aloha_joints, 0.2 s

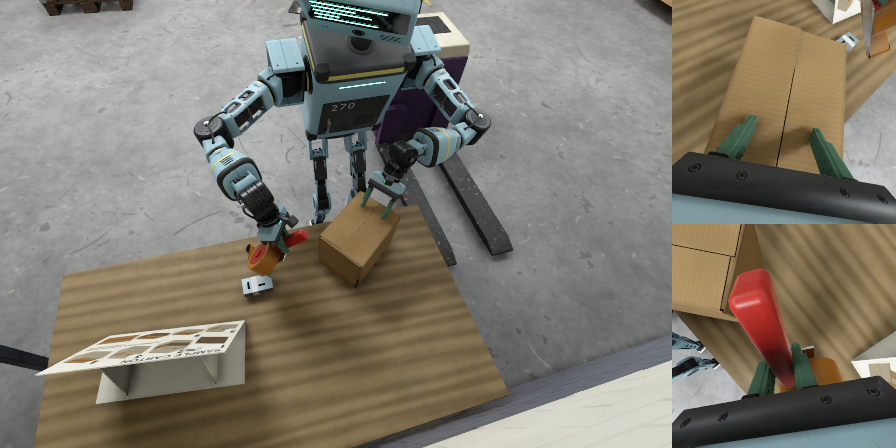R joints 98 57 -70 81 91 -79 -39, 591 -373 226, 25 27 -93, 86 -49 9, 22. L joints 99 20 -84 102 61 -61 32, 518 -59 204, 37 -48 -80, -80 -61 0, 72. Torso joints 455. Base. Camera 1080 -409 1115, -50 19 -84, 28 96 5
[1.732, 0.352, -1.469, 1.775, 1.068, -1.072, 0.561, 0.65, 1.711, 1.000, -1.220, 1.422, 1.582, -1.376, -0.681, 0.20, 0.455, 0.000, 0.000, 0.000]

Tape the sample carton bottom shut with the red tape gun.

[1.723, 0.344, -1.480, 1.755, 1.070, -1.069, 0.550, 0.65, 1.733, 0.967, -1.172, 1.369, 1.640, -1.329, -0.633, 0.00, 0.454, 0.000, 0.000, 0.000]
